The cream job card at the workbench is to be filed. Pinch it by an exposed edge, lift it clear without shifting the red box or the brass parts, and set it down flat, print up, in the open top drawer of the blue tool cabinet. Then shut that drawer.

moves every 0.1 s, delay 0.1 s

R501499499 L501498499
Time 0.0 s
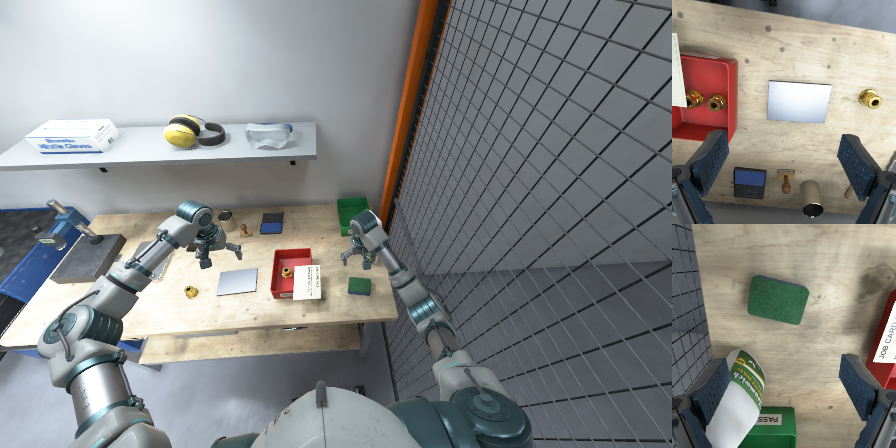C550 R523701374500600500401500483096e568675314 L409676360500600500401500483096e380628285 E491549

E510499
R501498499 E535498
E569497
E599495
E615494
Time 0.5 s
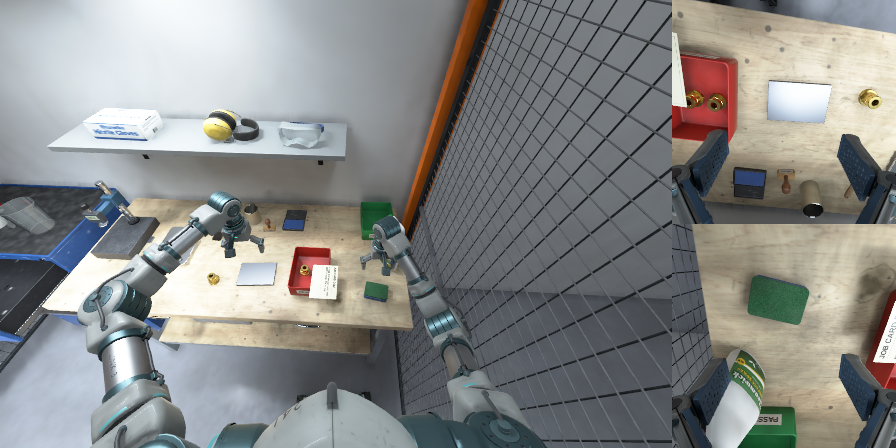C549 R548701368500600500400500500096e581675301 L433676374500600500400500500096e391628305 E501548

E611494
E589496
E554498
hold
hold
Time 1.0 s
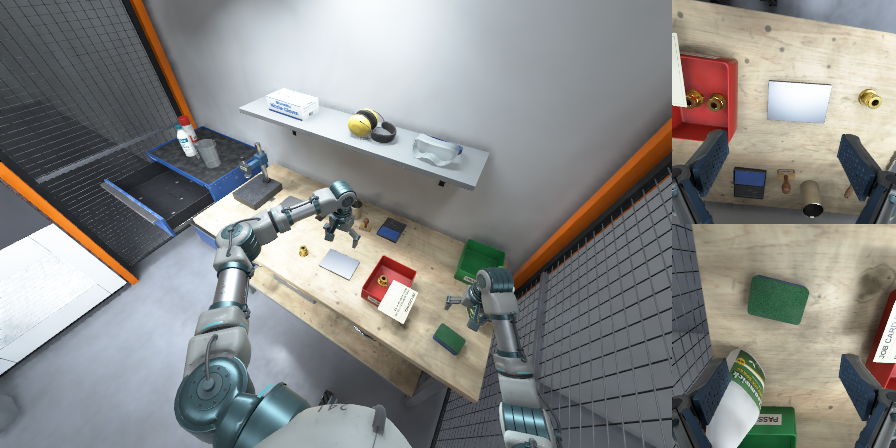C548 R608702331500600500412500547096e605675255 L508676389500600500412500547096e439628348 E528547

hold
hold
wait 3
B497505499
B493514498
B489525496
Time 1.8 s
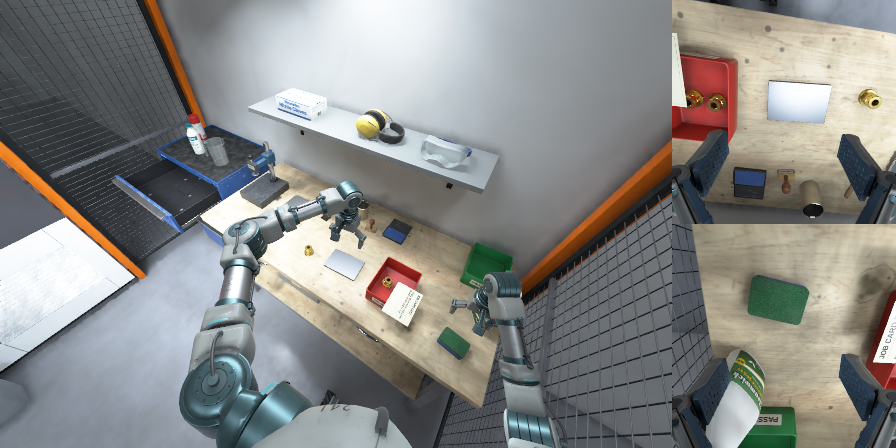C548 R609702329500600500413500549096e605675253 L511677389500600500413500549096e440628349 E529547

B485533494
B480541493
B477548492
B474554491
B472557490
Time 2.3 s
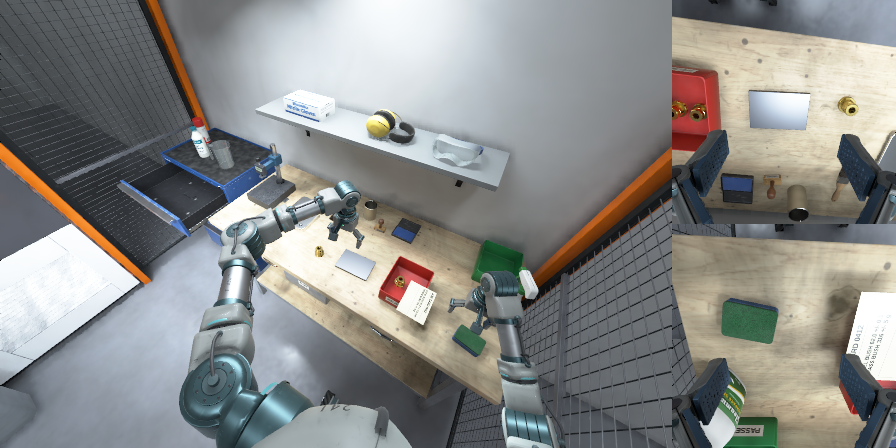C547 R606702330500600500413500549096e601675256 L508676390500600500413500548096e436629351 E529547

B471559490
B471560490
B471560490
B472558490
B474554491
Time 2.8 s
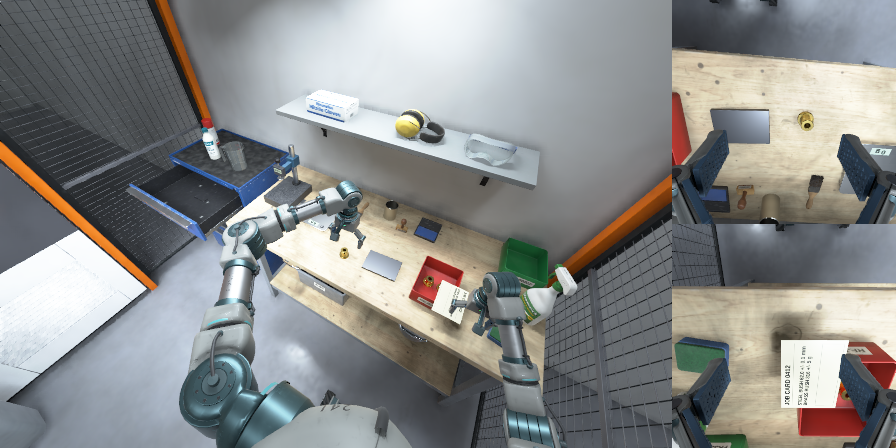C548 R609702329500600500413500549096e606675254 L511676389500600500413500549096e441629349 E529547

B476549492
B479544493
B482537494
B487527495
B491518497
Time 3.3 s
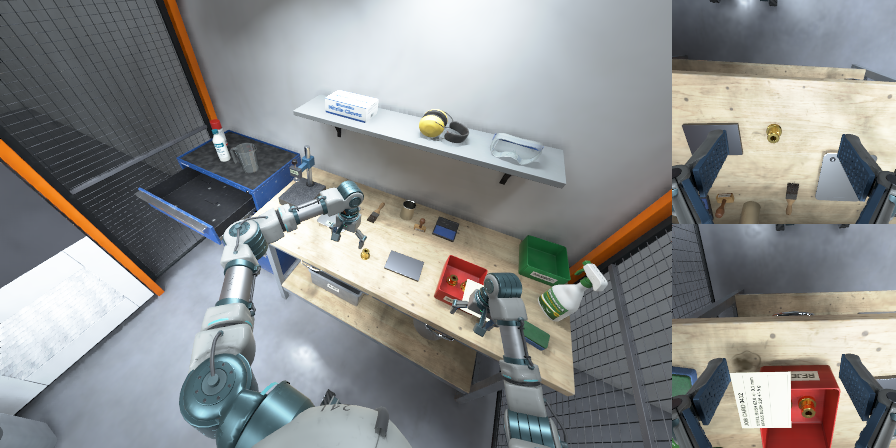C548 R611701329501600500413501549096e606675253 L512677389500600500413501549096e442628349 E529547

B496509499
hold
hold
L502498497
hold
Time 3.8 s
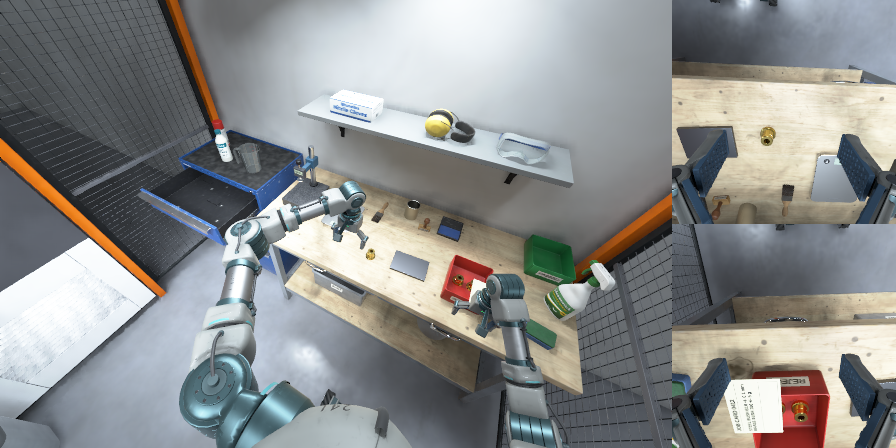C548 R612702328500600500413500549096e608675252 L513676388500600500413500549096e445628348 E529547

hold
hold
hold
hold
hold
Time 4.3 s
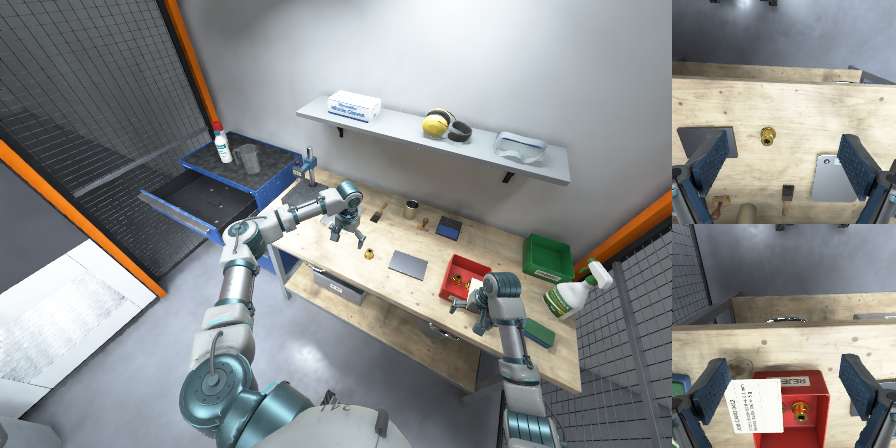C548 R609702329500600500413500549096e606675254 L511676389500600500413500549096e441629349 E529547

hold
hold
R501498498
Re505498502 L500497498e504503501
Re509499502 Le504505501
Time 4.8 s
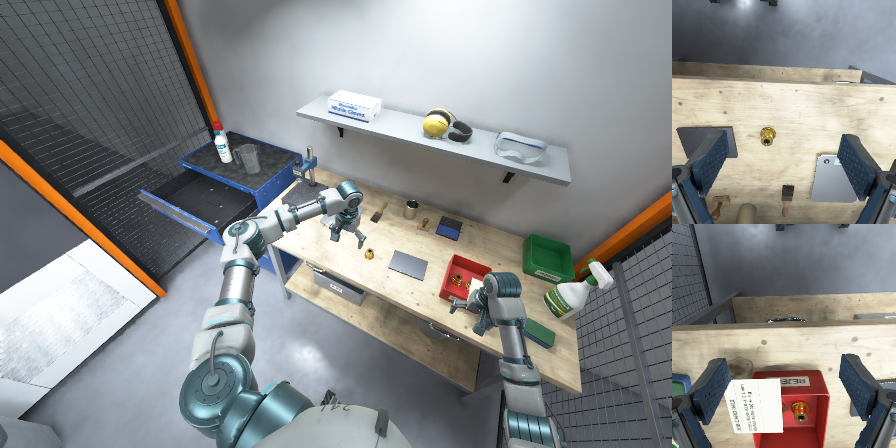C548 R609702329500600500413500549096e606675254 L511677389500600500413500549096e441629349 E529547

Re509500502 Le504506501
Re509499503 Le504507501
Re510499503 Le505508501
R500497498e511499503 Le505509501
Re512500503 Le505509501
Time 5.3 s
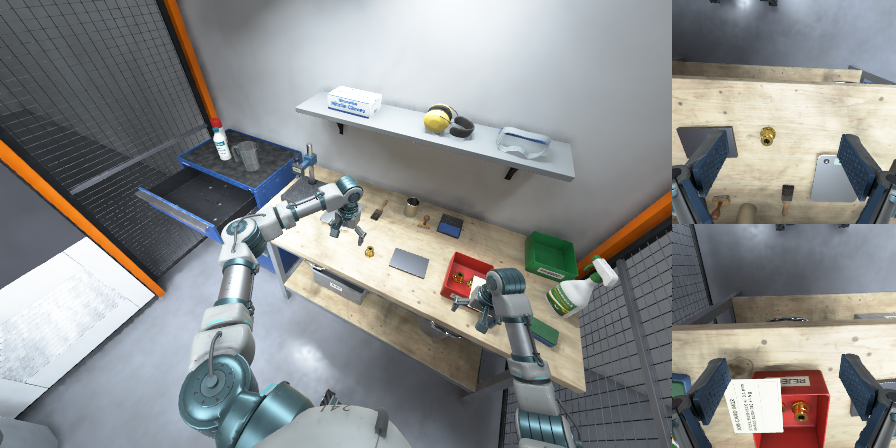C548 R609696329500600500413500549096e611670254 L511671389500600500413500549096e441626349 E529547

Re512500504 Le506510501
Re511500504 Le506511501
Re511500504 Le506511501
Re511501504 Le507512501
Re510501504 Le507513501
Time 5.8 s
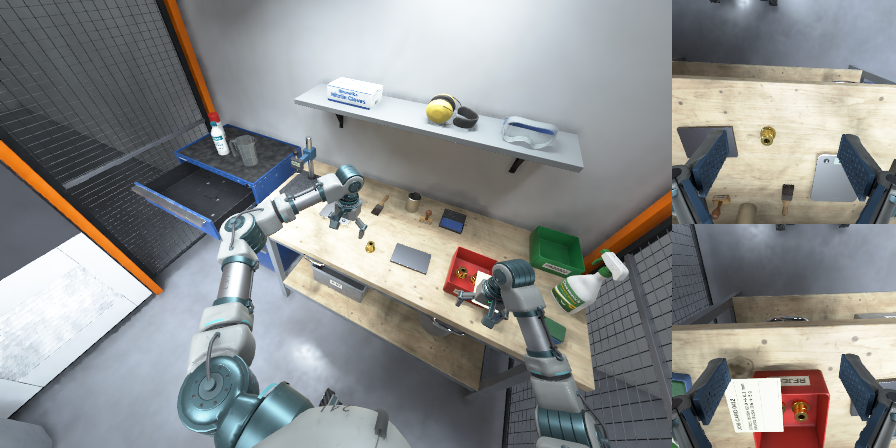C548 R609686329500600500413500549096e617661254 L511661389500600500413500549096e442622349 E529547

Re509500504 Le507512501
Re508500504 Le507511501
Re508500504 Le508512501
Re507500504 Le508512501
Re506500504 Le508512501
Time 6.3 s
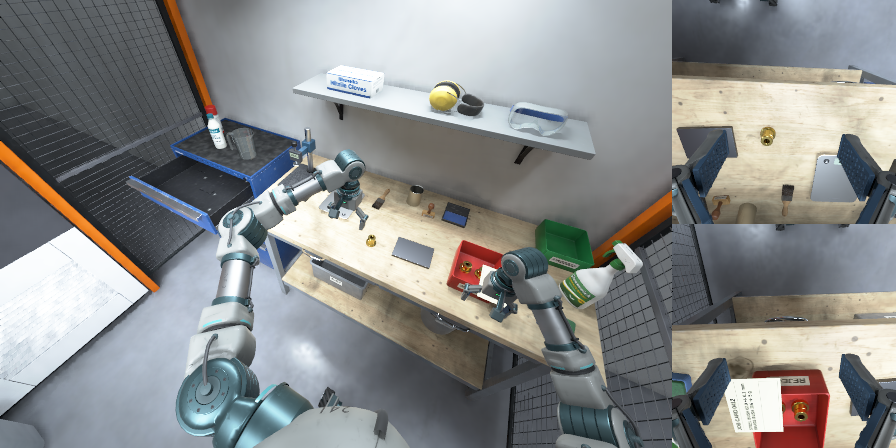C548 R609674328500600500413500549096e623650255 L510649388500600500413500549096e443617349 E529547

Re505501504 Le508511501
Re505501504 Le508511501
Re504502504 Le509511501
Re503503504 Le509512501
R500499498e503503504 Le508511501
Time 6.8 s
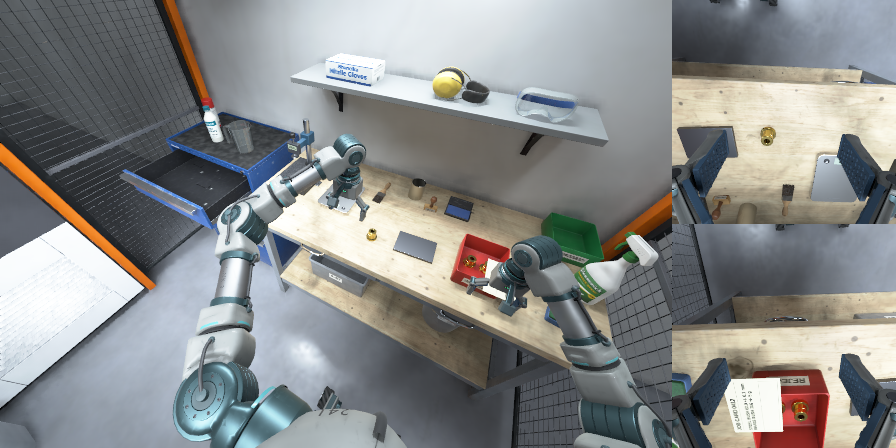C548 R608663327500600500413500549096e625639255 L510638387500600500413500549096e445611348 E529547

Re502502504 Le508510501
R500499499e502501503 Le508508501
Re501501503 Le507506500
Re500502503 L500500498e506505500
R500499498e500501503 Le505503500
